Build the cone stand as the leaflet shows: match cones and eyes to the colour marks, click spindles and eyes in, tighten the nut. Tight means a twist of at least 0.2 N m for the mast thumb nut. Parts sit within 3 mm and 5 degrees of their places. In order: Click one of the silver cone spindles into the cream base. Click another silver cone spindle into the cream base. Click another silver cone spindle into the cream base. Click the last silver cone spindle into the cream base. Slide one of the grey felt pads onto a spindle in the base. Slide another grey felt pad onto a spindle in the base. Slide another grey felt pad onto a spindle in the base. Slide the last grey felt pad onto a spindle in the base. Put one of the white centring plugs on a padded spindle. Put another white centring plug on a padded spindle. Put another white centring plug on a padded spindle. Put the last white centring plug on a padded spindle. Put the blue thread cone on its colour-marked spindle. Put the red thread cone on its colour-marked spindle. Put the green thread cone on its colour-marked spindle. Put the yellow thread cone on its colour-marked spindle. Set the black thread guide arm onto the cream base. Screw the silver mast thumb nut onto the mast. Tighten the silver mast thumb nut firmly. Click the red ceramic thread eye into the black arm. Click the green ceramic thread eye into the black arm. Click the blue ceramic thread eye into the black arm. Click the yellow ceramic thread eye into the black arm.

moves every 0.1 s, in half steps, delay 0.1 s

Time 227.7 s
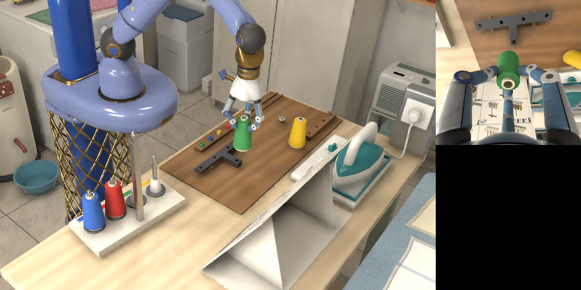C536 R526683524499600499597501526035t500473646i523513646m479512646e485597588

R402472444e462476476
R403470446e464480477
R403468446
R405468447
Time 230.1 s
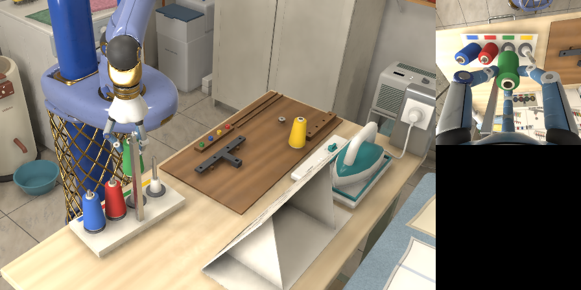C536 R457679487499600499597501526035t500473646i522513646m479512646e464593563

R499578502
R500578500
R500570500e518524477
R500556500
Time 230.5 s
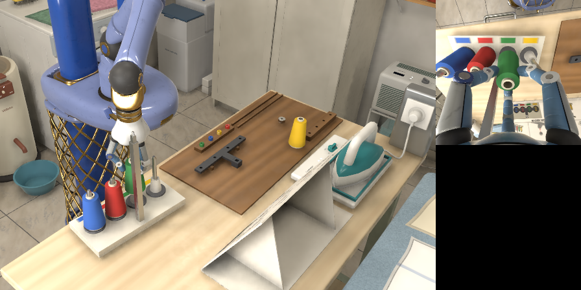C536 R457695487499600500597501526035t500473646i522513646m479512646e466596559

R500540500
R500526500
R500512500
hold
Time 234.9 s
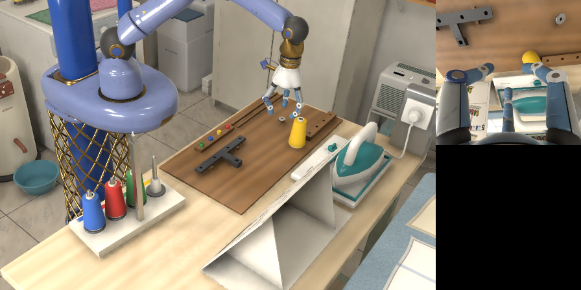C536 R562690556498600499597502526056t500464646i531518646m469518647e497609599

R573524544
R549538528
R525530514
hold
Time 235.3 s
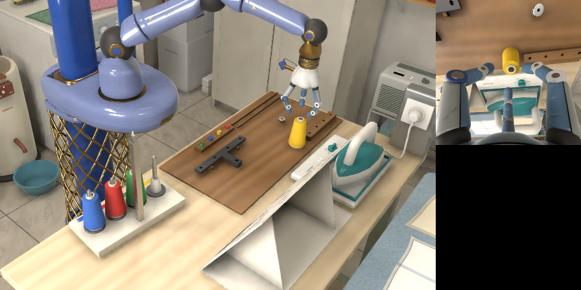C536 R575695564498600499597502526056t500464646i531518646m469518647e505620599

R500500500
hold
R501502498
R501514498
R503532499
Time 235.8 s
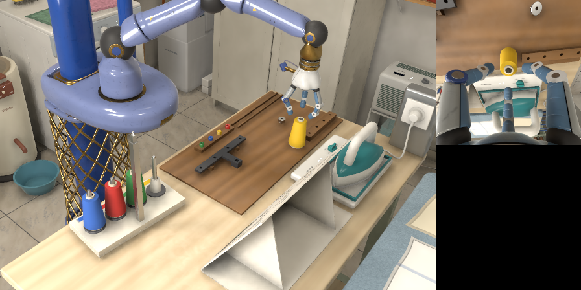C536 R576696564499600499597501526056t500464646i531518646m469518647e505621599

R503546499
R502548501
R500538500
R500526500
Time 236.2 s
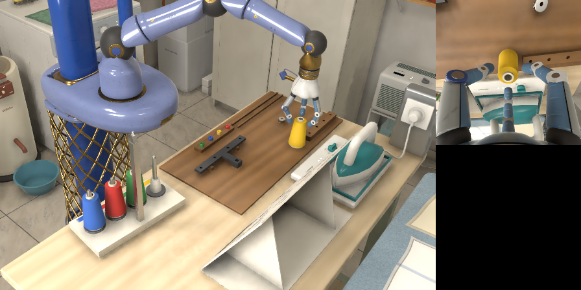C536 R577704564499600499597502526056t500464646i531518646m469518647e507624599

R501512498
hold
hold
Rt500502500i498499500m503499500
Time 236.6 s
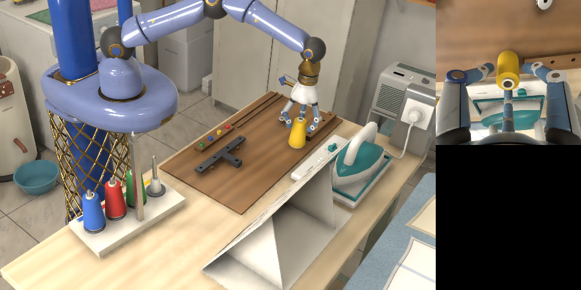C536 R577708564499600499597501526056t500464646i531518646m469518647e508626599

Rt500504500i496498500m505497500
hold
Rt500504500i496498500m505497500
Rt500504500i496498500m505497500
Rt500504500i496498500m505497500
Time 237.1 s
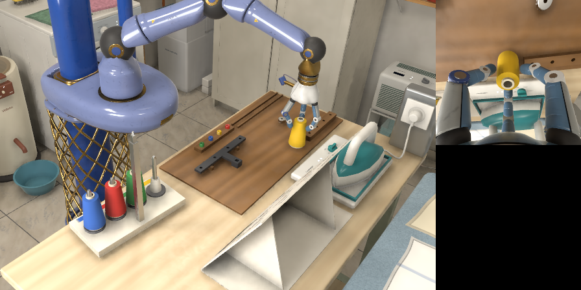C536 R577708564499600499597501526047t500468646i527516646m473515647e507625599

Rt500504500i496498500m505497500
Rt500504500i496498500m505497499
Rt500504500i496498500m501500499
Rt500502499i497498498m504498498
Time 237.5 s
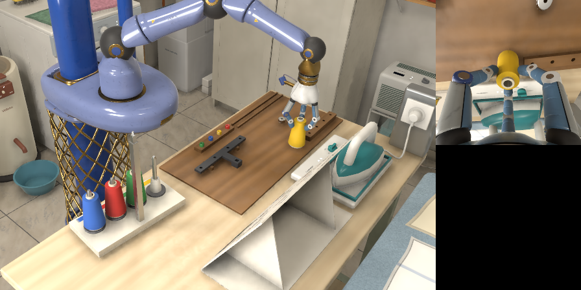C536 R577708564499600499597501526038t500472647i523514647m478513647e507625599

Rt500505498i492495496m510494496
Rt500506497i491494495m512493495
Rt500507498i491495497m511494496
R500498500m510495496
R500494500t500507498
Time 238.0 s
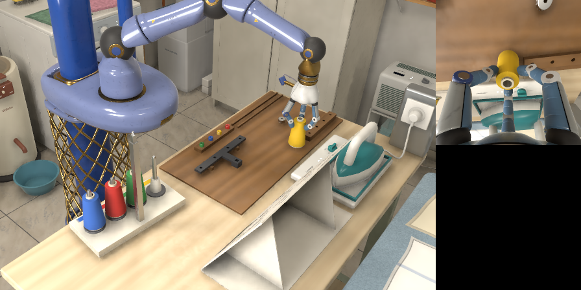C536 R577708564499600499597501526036t500473646i523512646m479512646e507625599

R500488500
R498482499m509494496
R498474499
R501470498
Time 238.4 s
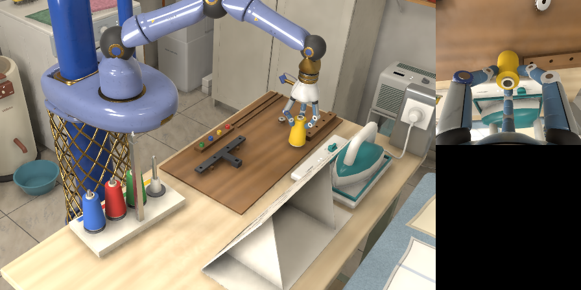C536 R577706564499600499597501526036t500473646i523512646m479512646e507625599

R501478498
Rt500507497i490496496m510494496
Rt500508497i488495495m511493495
Rt500510497i487494495m513492495
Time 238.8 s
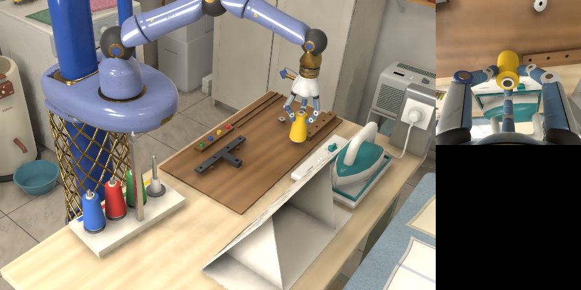C536 R577702564499600499597501526036t500473646i523513646m479512646e506623599

R496494499t500510496i487493494m513492494
R483474489
R464452477m514492494e478462506
R437450462i488493495
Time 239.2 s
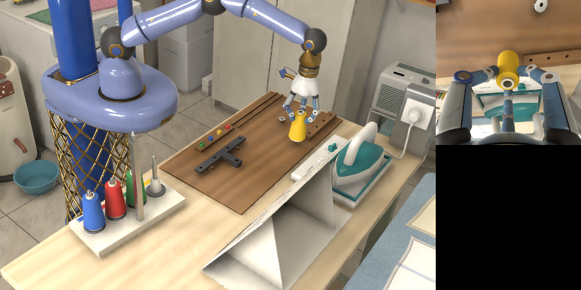C536 R575700563499600499597501526035t500473646i522513646m479512647e505621599

R416464452
R404472445
R402476442
R404474443e456452491
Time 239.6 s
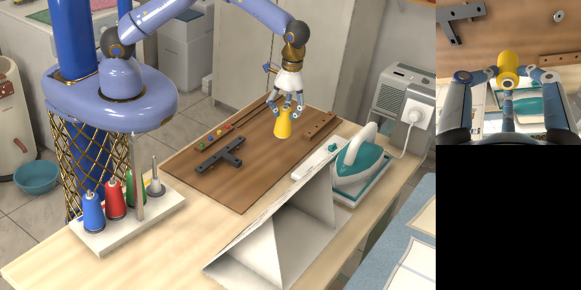C536 R559692554500600499597500526035t500473646i522513646m479512647e497608599

R404472443e457458489
R406470444e456460485
R407472442e456462480
R407472442e459466479
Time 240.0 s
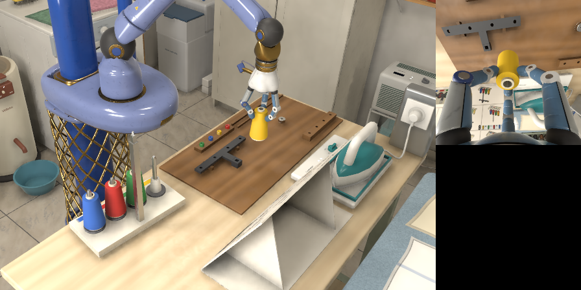C536 R540686542500600499597500526035t500473646i522513646m479512647e487598597

R408472444e459470479
R407472442e459474477
R404472438e460476476
R404472438e462480476
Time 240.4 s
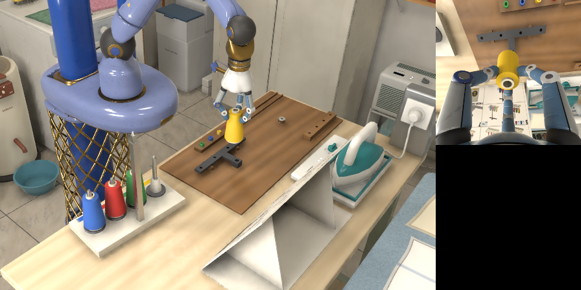C536 R520681530500600499597501526035t500473646i522512646m479512647e477591592

R403474440e465482475
R404474443e467486474
R403472440e470488473
R403474440e474494473
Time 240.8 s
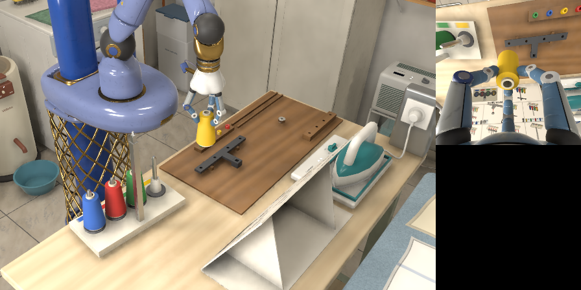C536 R500675518499600499597501526035t500473646i522512646m479512647e469587587

R407476442e479496472
R408476444e482498469
R408478444e485500466
R423498455
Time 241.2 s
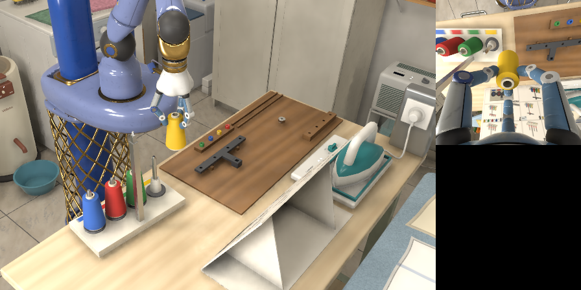C536 R480670506499600499597501526035t500473646i522512646m479512647e464586581

R449518467
R472518483
hold
hold
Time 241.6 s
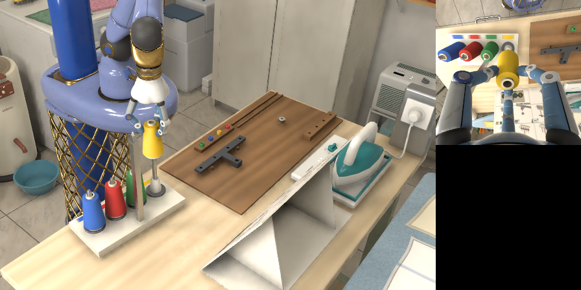C536 R468671498499600499597501526035t500473646i522512646m479512647e463587575

hold
R503506497
R503514497
R503522497
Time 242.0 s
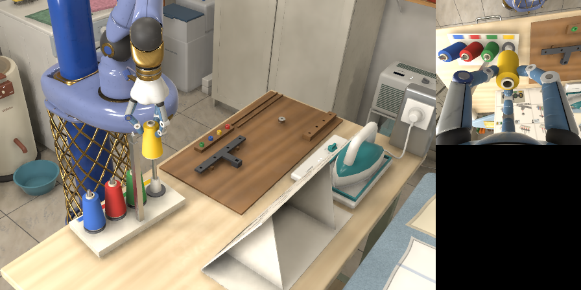C536 R468672498499600499597501526035t500473646i522512646m479512647e463587575

R503530499i487495495m513491494
R502548501
R501568503
R499578502e525522480
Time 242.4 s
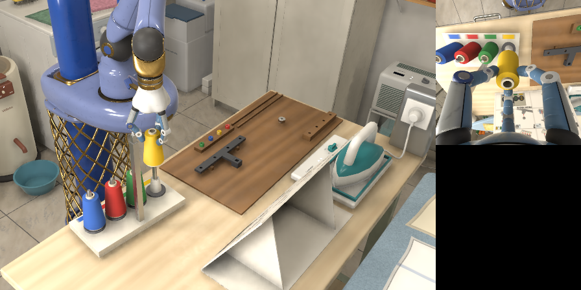C536 R469679498499600499597501526035t500473646i521513646m478512647e466589573

R500580500
R500572500
R499560502
R498542499i489493495m514491493
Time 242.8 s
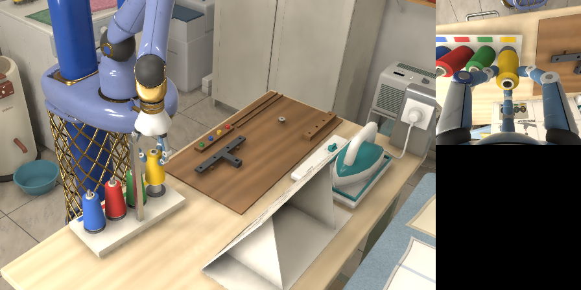C536 R469696498499600499597501526035t500473646i521513646m478512647e471594568

R500528500
R500514500
R500504500
hold
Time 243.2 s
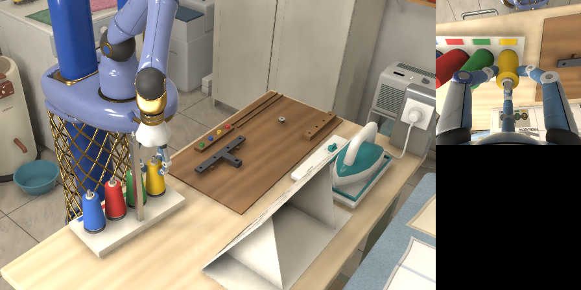C536 R469702498499600499597501526035t500473646i522512646m479512646e472596565

hold
Rt500505498i494497498m507496497
Rt500501500i499500500m501500500
Rt500499500i501501500m499500500
R501502498t500498500i501501500m499501500
Rt500498500i502501500m498501500
Rt500497500i502501500m498501500
